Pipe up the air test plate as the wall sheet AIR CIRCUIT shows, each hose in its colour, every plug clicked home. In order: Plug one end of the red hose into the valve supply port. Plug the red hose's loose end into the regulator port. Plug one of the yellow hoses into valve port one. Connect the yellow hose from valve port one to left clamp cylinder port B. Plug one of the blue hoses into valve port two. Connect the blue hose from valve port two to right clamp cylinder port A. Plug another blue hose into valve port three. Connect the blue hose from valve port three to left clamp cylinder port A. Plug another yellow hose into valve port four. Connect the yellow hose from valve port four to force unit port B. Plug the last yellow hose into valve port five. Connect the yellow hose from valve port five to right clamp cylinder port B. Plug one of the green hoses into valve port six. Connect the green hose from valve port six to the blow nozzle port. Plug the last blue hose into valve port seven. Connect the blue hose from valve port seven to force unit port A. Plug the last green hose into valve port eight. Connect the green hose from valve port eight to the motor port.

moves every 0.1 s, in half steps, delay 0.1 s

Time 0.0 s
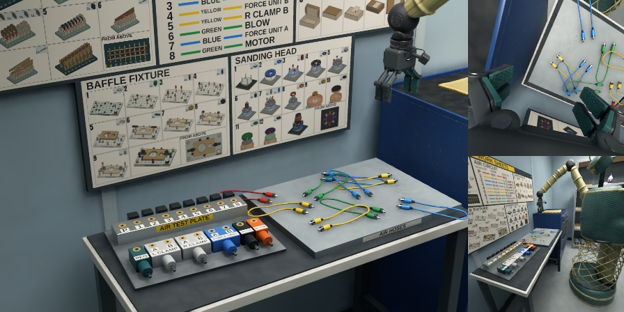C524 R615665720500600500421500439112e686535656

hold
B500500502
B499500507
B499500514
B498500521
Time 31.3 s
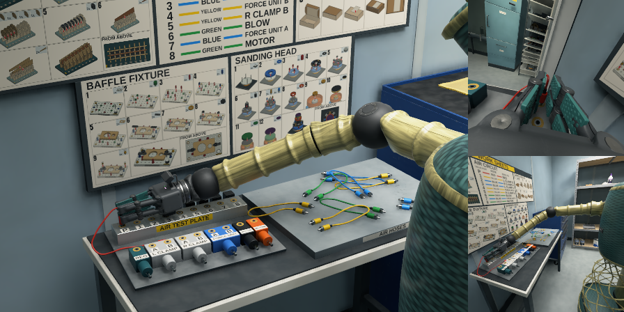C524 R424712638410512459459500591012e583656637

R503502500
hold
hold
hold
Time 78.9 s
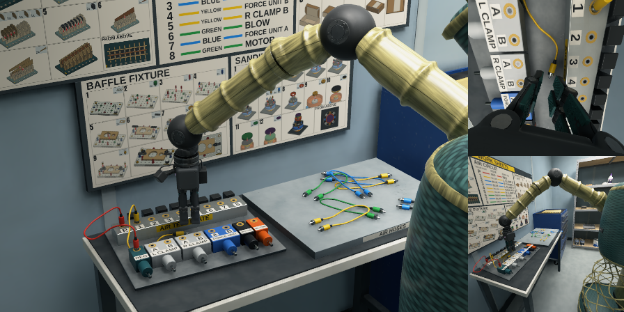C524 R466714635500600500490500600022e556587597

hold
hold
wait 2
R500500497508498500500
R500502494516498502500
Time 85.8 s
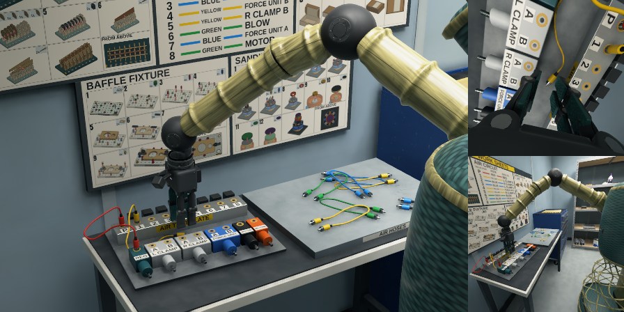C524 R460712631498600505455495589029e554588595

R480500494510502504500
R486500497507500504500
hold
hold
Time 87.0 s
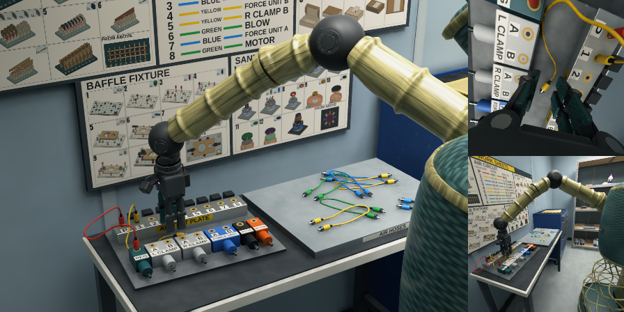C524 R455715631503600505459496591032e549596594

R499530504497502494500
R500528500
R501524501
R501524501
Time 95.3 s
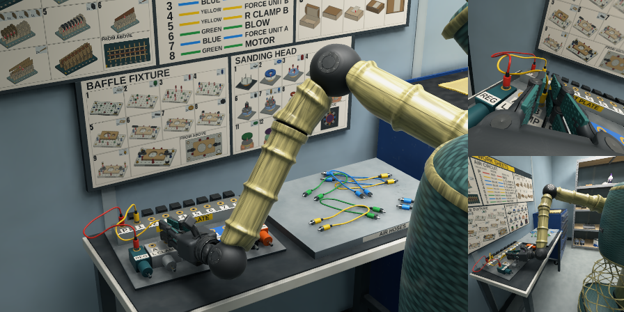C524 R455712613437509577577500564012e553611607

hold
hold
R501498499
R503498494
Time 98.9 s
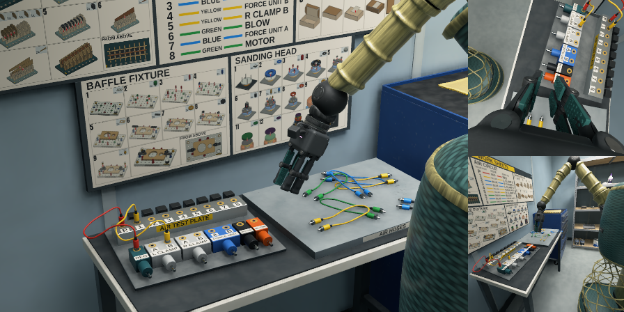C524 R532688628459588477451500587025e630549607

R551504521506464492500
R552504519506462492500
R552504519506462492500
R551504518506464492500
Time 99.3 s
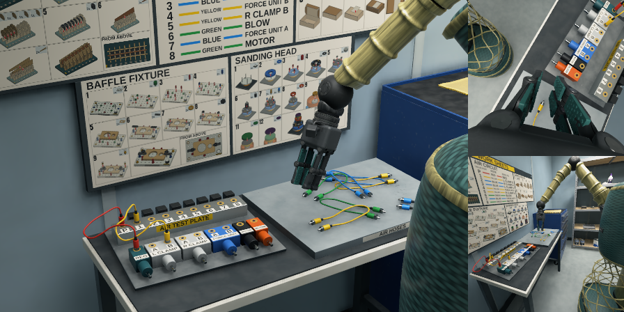C524 R543688632471591472429499570025e634550609

R552504519507464493500
R551502521509462495500
R551502521509462495500e518504505
R552504519509464495500e518504505
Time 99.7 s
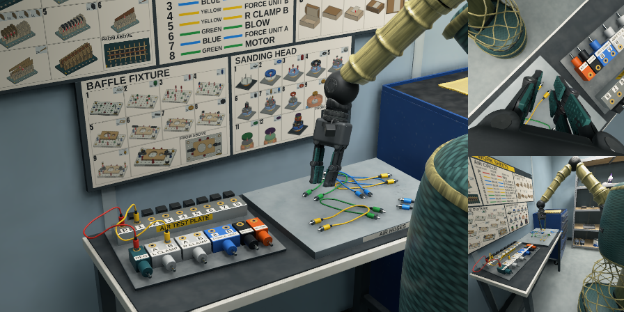C524 R554689636483594470412499548025e638551610

R552504519509462495500e517502503
R549502519509462495500
R549504519510462496500
R552504519509464497500
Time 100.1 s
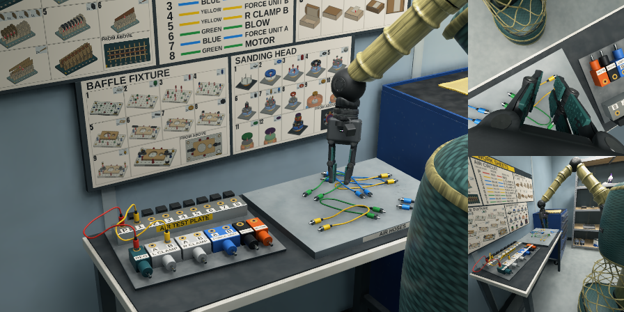C524 R566690640493596473402499521025e642551610

R552502519509464497500
R552502519510464499500
R551504518510462499500e533500499
R548504518510462499500e537502501
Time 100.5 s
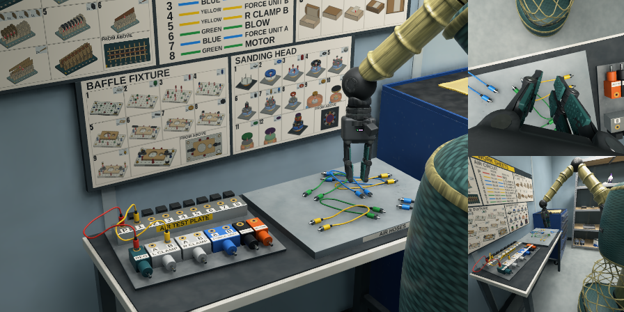C524 R577691645501598479400499494025e649551610

R551504521510464502500e538502499
R549506519510464502500e537502498
R549508516510464502500
R548510518508464503500
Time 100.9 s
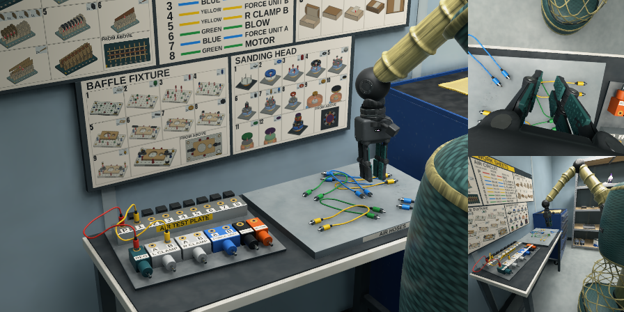C524 R588692649504599487406499467025e658552610

R548512518508464503500
R549516516508464503500
R548516518508464503500
R546516516507462504500e557518504
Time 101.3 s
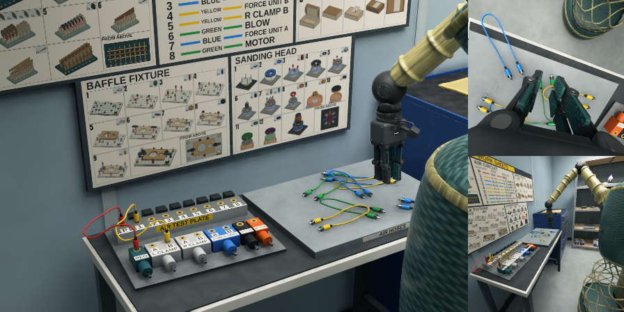C524 R599696653503600494419499442025e669554610

R546518516507464504500e562522504
R548518518508464506500
R546518516507464507500
R545518515506464506500
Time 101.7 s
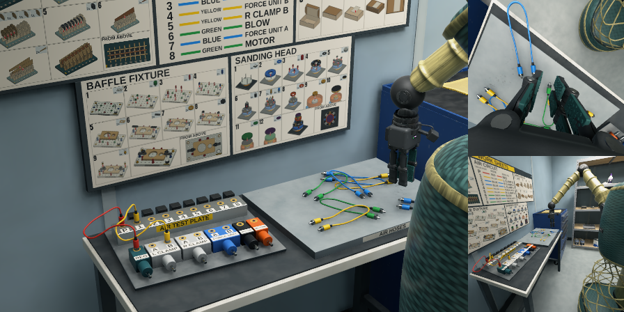C524 R609700657499600499438499422025e683560611

R546520516506464506500
R539524515506468506500e562538504
R531528512504474504500
R521530507503482503500
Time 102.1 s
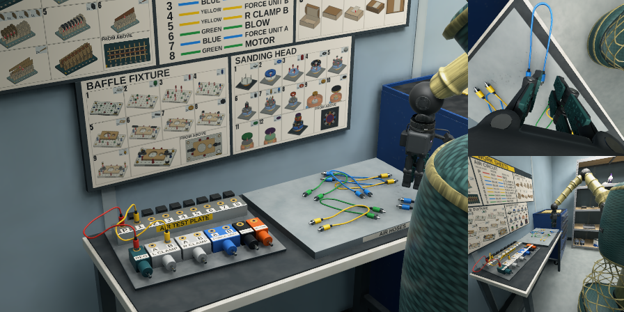C524 R618705660495600502458500409025e697568612

R511526506501490501500
R504520501501496501500
R500514500
hold
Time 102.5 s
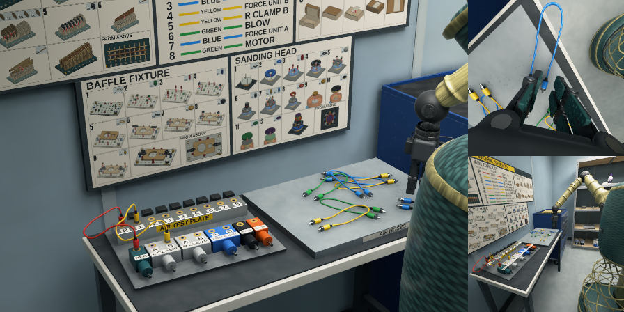C524 R619710661493600503463500407025e698570614

R500500500
hold
hold
R500510497500498500500
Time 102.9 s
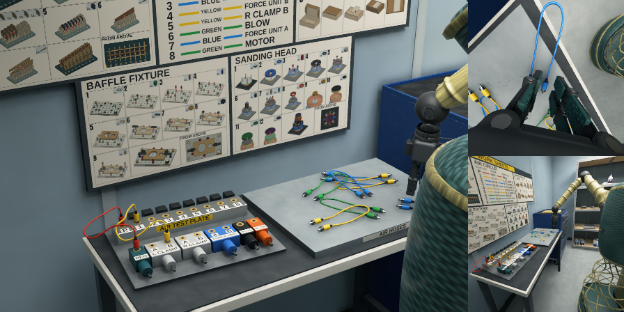C524 R620710661493600503463500407025e698570614

R500520494
R499534496500498500500e491516517
R497544497e487520524
R499544499e483520525
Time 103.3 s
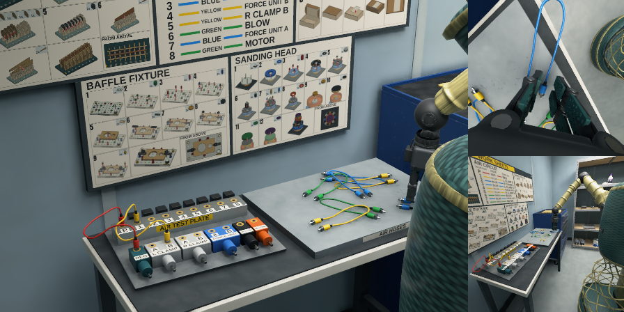C524 R619717661493600502464500407025e695574618

R497536500
R497524500
R499512499
R499506499
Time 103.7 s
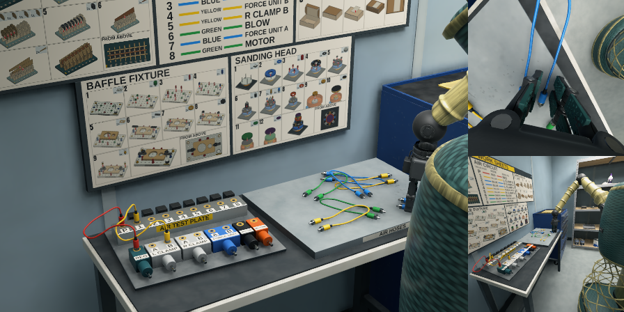C524 R619723661493600503464500407025e692576621

R500502497500500500490
R499502499500500500490
R499502499500500500490
R499502499500500500493
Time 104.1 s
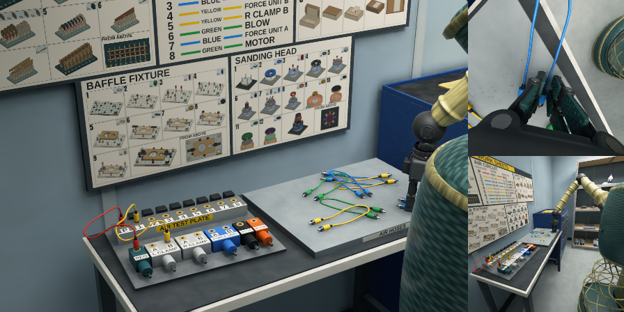C524 R619723661494600503464500407014e691575621

R500502500500500500486
hold
hold
hold
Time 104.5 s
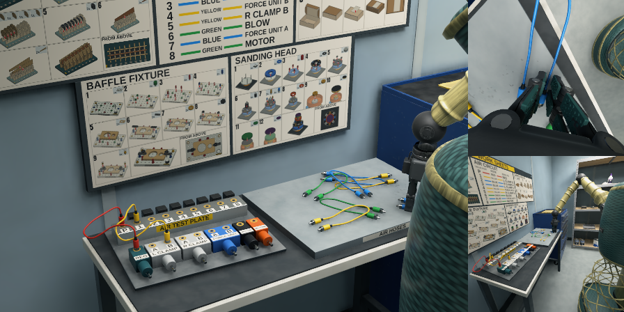C524 R619723661494600503464500407012e692575621

R500498500
R500494500
R500486500
R501478501499502499500
R503470506497506497500
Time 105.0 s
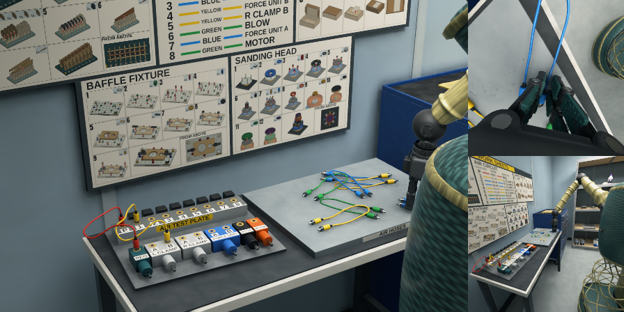C524 R619721661494600502463500407012e692574620

R503466511497510494500e506490489
R504458516496512493500e502486487
R507452519495514491500e497480486
R507444521493516490500e493476484
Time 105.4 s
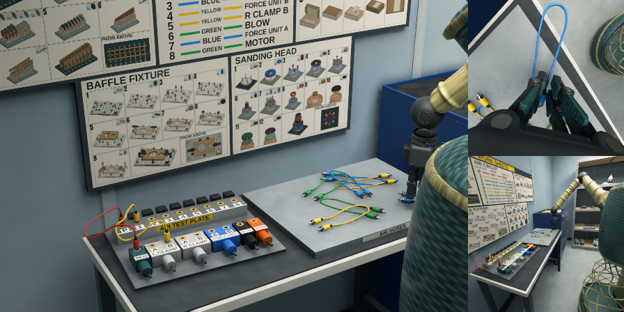C524 R620712665499600500455499411012e693571617

R509440524495518489500e489476486
R511432528493522487500e485474487
R511428531489524486500e478474488
R511424534488526484500e472476491
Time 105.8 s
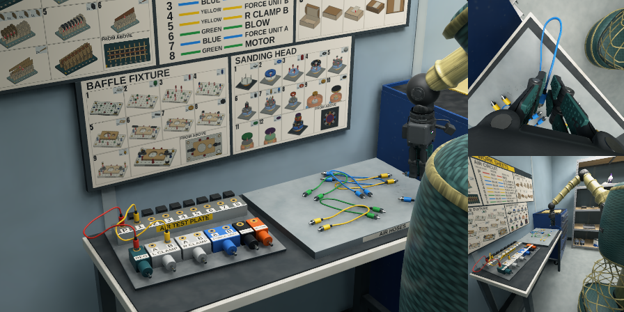C524 R623698670507600493442498419012e690566614

R513424537488528484500e468478495
R513426537488530484500e466480499
R511426537486530486500e462486504
R508428534485528487500e460488505
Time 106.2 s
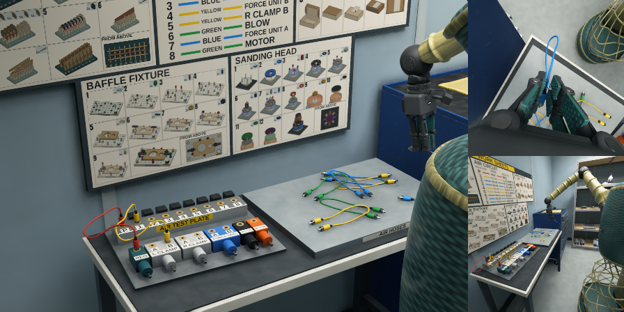C524 R626681678515597481425498434012e684561613

R505430531485528487500e457492508
R498432527483530486500e456496512
R491434525482530487500
R484438524482530490500
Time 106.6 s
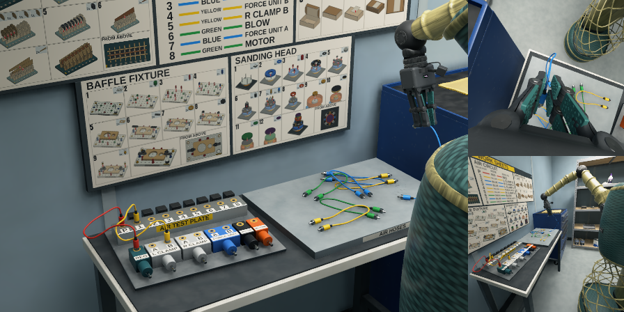C524 R626666685517592466412499452012e675560615

R480442519480530491500
R471446516482530493500
R463450513482528493500
R455454508480528494500
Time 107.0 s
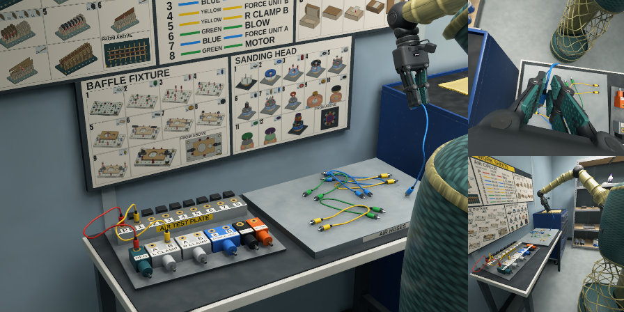C524 R620654689513586450404499473012e665561618

R448458503479530495500
R441462499480530497500
R434466494479530498500e466518519
R429472490479530498500e469518519
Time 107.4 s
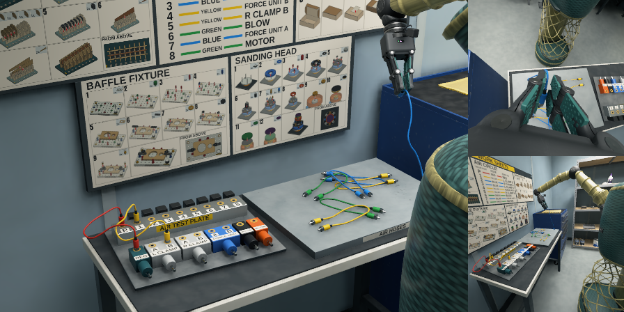C524 R607645689503577436400499495012e655564622

R427476487480530500500e470516515
R421480484480530502500
R420484480479532504500
R420488477479532504500
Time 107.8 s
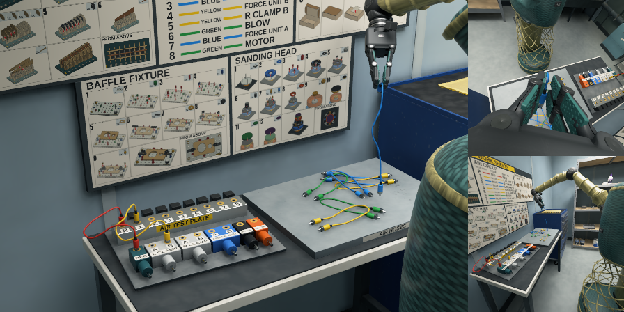C524 R591640685487567427401499517012e649567625

R418490476480530505500
R414492472481530507500
R413496470481532507500
R414498469481532510500
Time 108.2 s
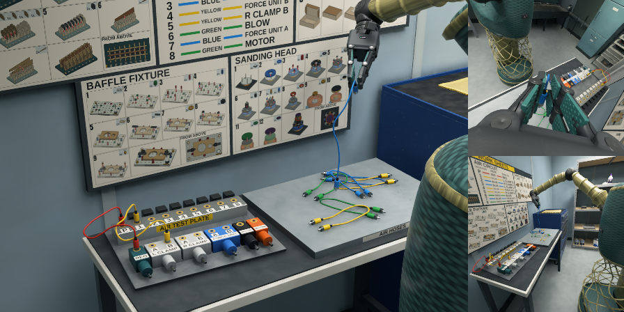C524 R573638680468555423407499538012e645567625

R414502469483532511500
R416502470483532511500
R414500472483532511500
R414502472484532512500
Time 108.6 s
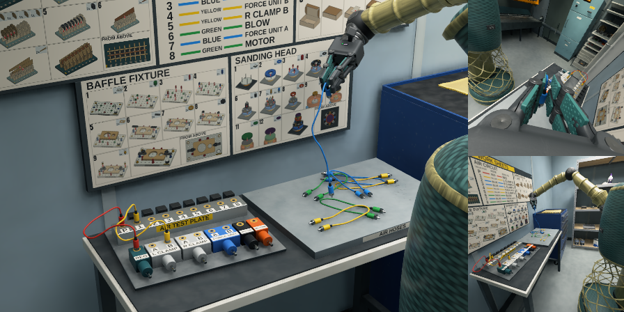C524 R554638673447542426418499558012e645566625

R413502470484532512500
R414502469486532514500
R416502470488532514500
R419502470488530514500
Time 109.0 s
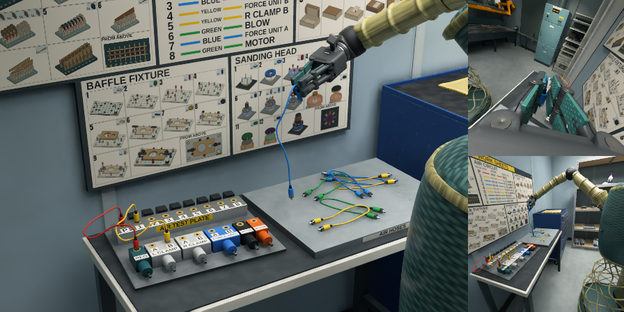C524 R535638667428528436433499574012e646566624

R420504472488528514500
R423508472490526513500
R423508472493522510500
R430508473494520508500
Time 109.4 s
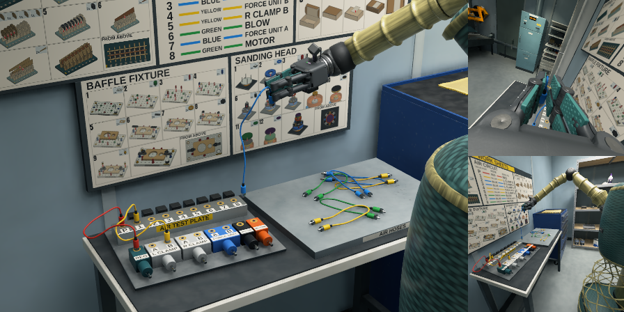C524 R518639661416516448447499585012e646568626

R437508475494518508500e486508508
R447508476496514507500
R452510479497510506500
R461510482497508503500
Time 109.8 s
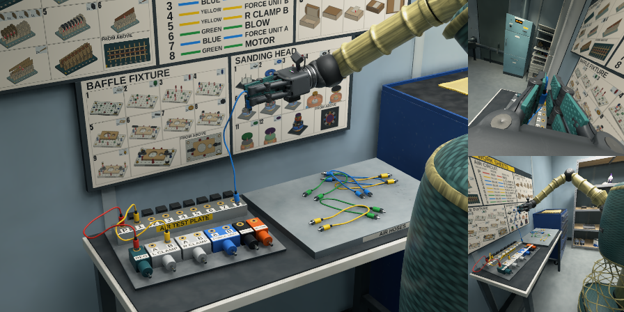C524 R506640656410509457456500590013e642570627

R469508485499506501500
R476508487
R480506491
R487504496
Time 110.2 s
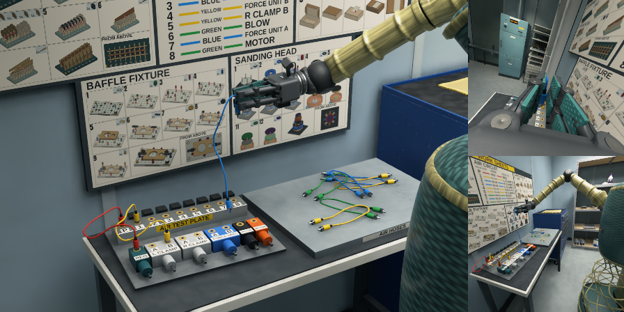C524 R500642654409509459459500591012e639571628

R493502496
hold
hold
hold
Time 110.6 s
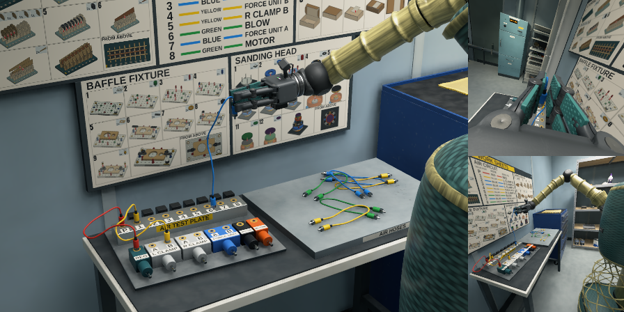C524 R499642653409509459459500591013e639571628

hold
hold
hold
hold
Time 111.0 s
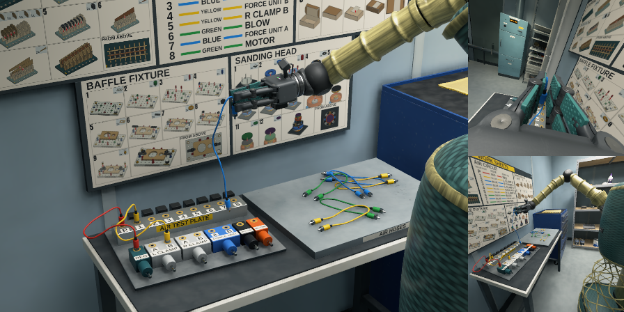C524 R499642653409509459459500591012e639571628

hold
hold
hold
hold
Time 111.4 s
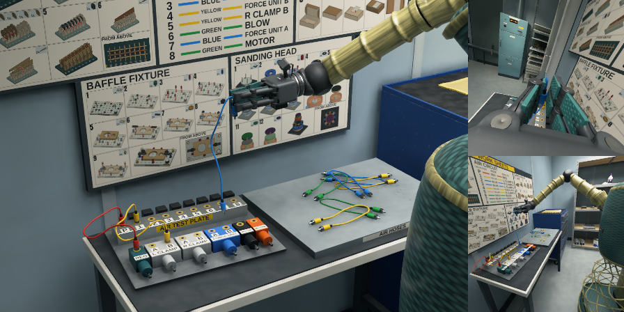C524 R499642654409509459459500591012e639571628

hold
hold
hold
hold
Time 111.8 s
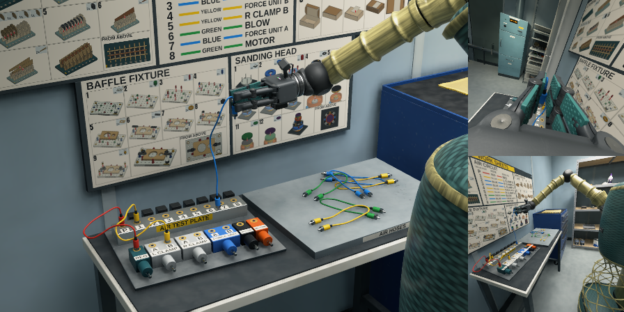C524 R499642654409509459459500591012e639571628

hold
hold
hold
hold
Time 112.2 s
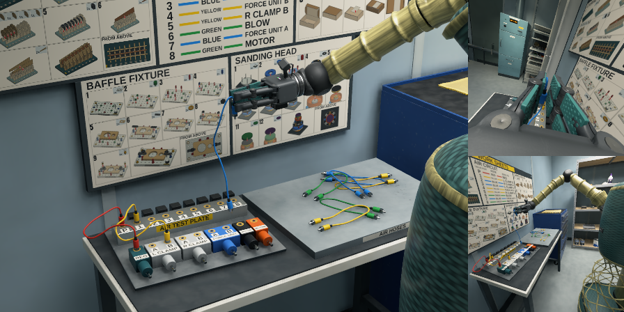C524 R499642654409509459459500591012e639571628

hold
hold
hold
hold
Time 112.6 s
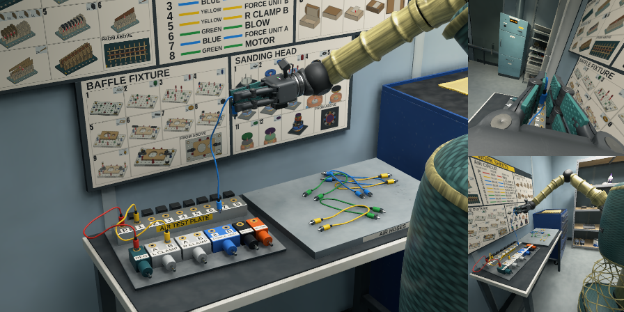C524 R499642654409509459459500591012e639571628

hold
hold
hold
hold
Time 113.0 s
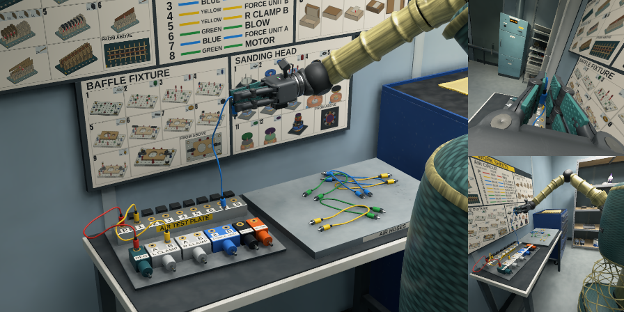C524 R499642654409509459459500591012e639571628

hold
hold
R503506497
R506514494
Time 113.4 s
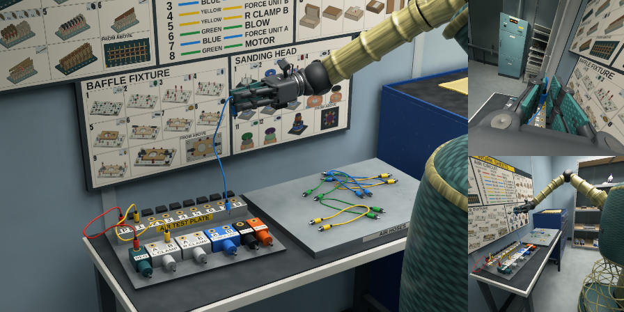C524 R499643653409509459459500591012e639571628

R503526494
R497538494
R486552494
R475558494e466534519
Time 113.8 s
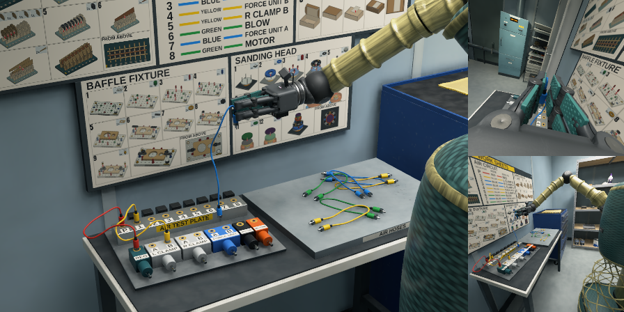C524 R499651652409509459459500591012e637576631

R461558488e453534517
R447552479e447534515
R434546466e442532512
R426542460e438532507
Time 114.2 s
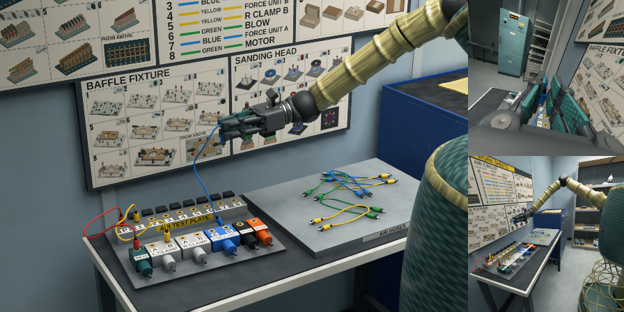C524 R488662648409508458458500591012e626583634

R422540459e435534504
R420542457e431536503
R419544459e429540501
R416548462e425544500
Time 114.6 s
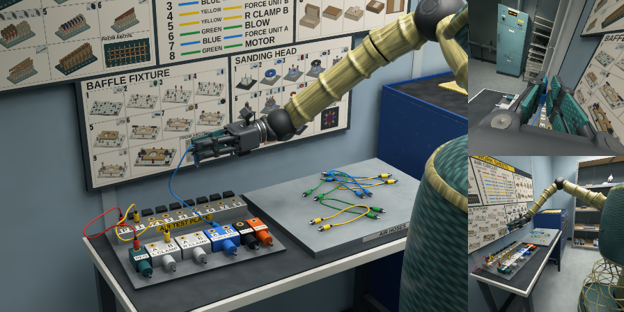C524 R470672639409509458458500591012e611591635

R416552464e424550499
R418552473e427554496
R428558489e429560496
R438562504e435562496
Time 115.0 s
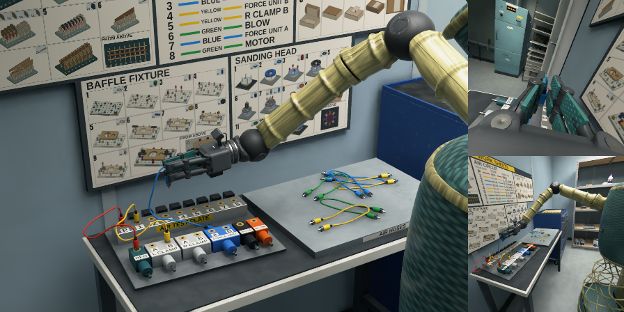C524 R453684634410509458458500591012e594603634

R450564523
R461566535
R474562542
R484556541
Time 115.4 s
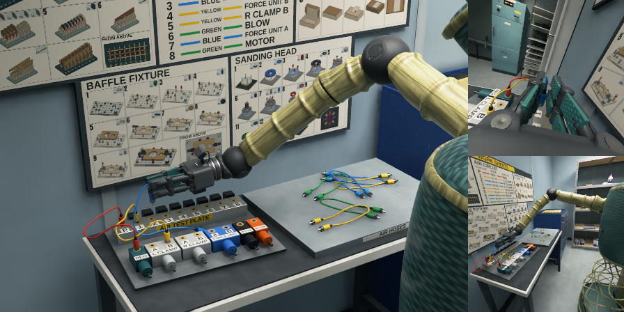C524 R444698640410509458458500591012e584617634

R489542532
R494530523
R497520514
R498512507
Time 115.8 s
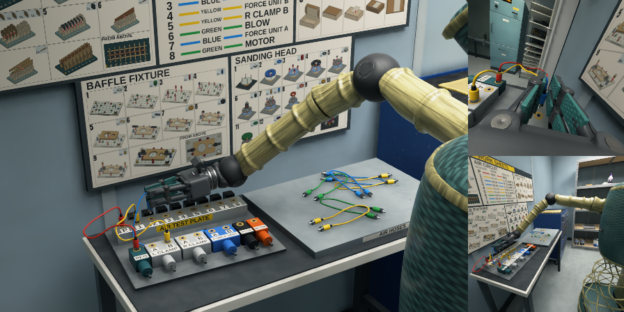C524 R442705646409509459458500591012e581625634

R500504503
hold
hold
hold
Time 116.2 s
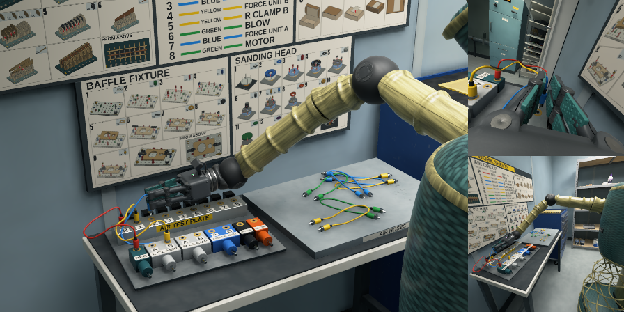C524 R442706646409509459459500591012e581626634

R499508499
R499516499
R499518499
R500514500
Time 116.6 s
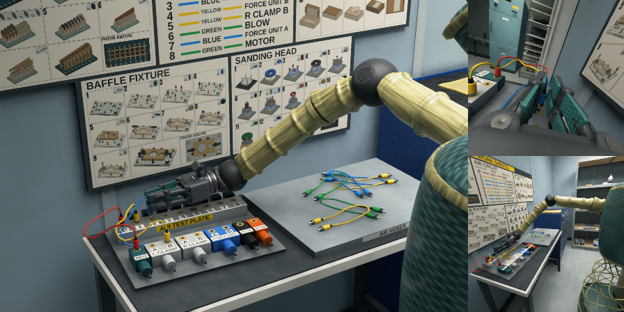C524 R442709646409509459459500591012e580628634

R503512500
R506512503
R506518503
R504520501
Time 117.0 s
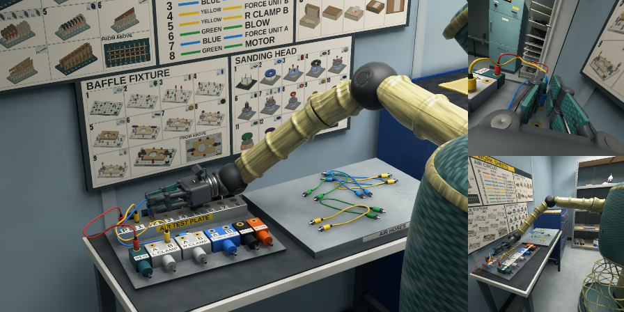C524 R442710646409507459459500591012e580630635

R503524500503500494500e489500494
R503526500504500490500
R503526500
R501518501502500493500
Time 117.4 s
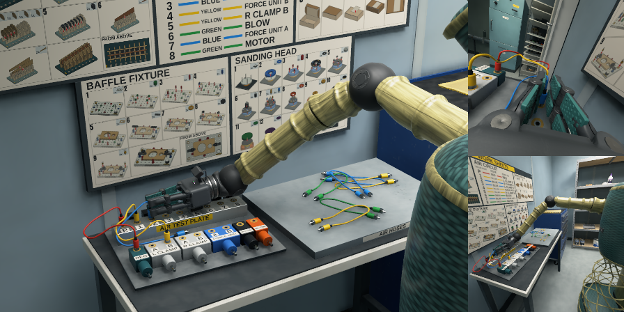C524 R442711646409509459459499591012e579629634

R500510500
R500500500
R500498500
R501496499
